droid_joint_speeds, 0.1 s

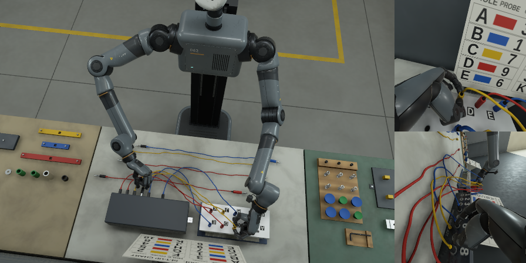R joints 34 70 -68 96 20 6 -5, 630 -237 61, 72 0 -69, 15 98 15, 11, tips 16 27 123, 25 66 125, 6 44 75, -13 40 67. L joints 39 25 -17 64 47 -48 51, 767 188 101, 16 -71 -68, -92 -36 17, 1, tips 16 -33 107, 25 -57 109, 6 -45 63, -14 -43 56. Torso joints 730. Base. Camera 965 22 1394, -44 -3 -90, -12 99 3

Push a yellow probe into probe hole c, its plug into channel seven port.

[-0.16, -0.11, 0.13, -0.08, -0.06, 0.01, -0.12, 0.89, 0.000, 0.000, 0.000, 0.000, 0.000, 0.000, 0.000, 0.000, 0.000, 0.000, 0.000, 0.000, -0.01, 0.00, 0.00, 0.01, -0.01, 0.00, 0.01, 1.00, 0.000, 0.000, 0.000, 0.000, 0.000, 0.000, 0.000, 0.000, 0.000, 0.000, 0.000, 0.000, 0.000, 0.000, 0.000, 0.00]
